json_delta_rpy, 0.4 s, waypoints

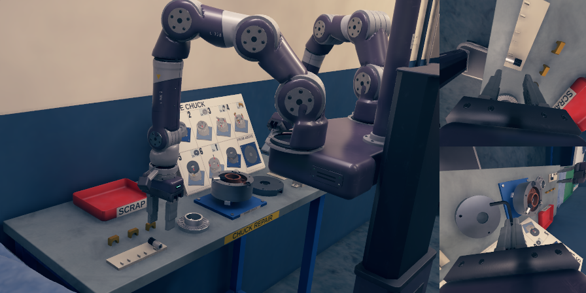R 388 -161 144, -2 70 -71, -1 71 70, 5. L 322 349 70, 0 0 -100, 99 17 0, 47. Base. Camera -486 1050 616, 64 -71 -30, -73 -68 7

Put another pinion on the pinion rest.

{"right": {"position": {"x": 0.0, "y": -0.6, "z": 0.0}, "rotation": {"roll": 0.1, "pitch": 0.0, "yaw": 0.0}, "grip": 0.00}, "left": {"position": {"x": 17.0, "y": -80.3, "z": 42.6}, "rotation": {"roll": 0.0, "pitch": 0.0, "yaw": 27.4}}}
